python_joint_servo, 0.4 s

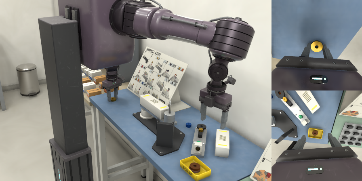R joints 82 81 -106 122 -70 -14 -57, 336 -334 207, 0 0 -100, 11 -99 0, 78. L joints 67 65 -125 84 -33 -5 -151, 345 429 13, 0 0 -100, -99 -15 0, 41. Torso joints 922. Base. Camera -475 -977 772, 53 75 -40, 82 -58 -1
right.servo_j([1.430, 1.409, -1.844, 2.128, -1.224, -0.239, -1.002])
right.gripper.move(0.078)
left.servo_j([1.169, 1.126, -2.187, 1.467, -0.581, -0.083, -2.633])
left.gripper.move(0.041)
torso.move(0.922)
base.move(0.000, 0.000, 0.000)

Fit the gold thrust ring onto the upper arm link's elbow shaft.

right.servo_j([1.429, 1.411, -1.844, 2.128, -1.224, -0.239, -1.003])
left.servo_j([1.183, 1.145, -2.178, 1.552, -0.608, -0.142, -2.601])
left.gripper.move(0.031)
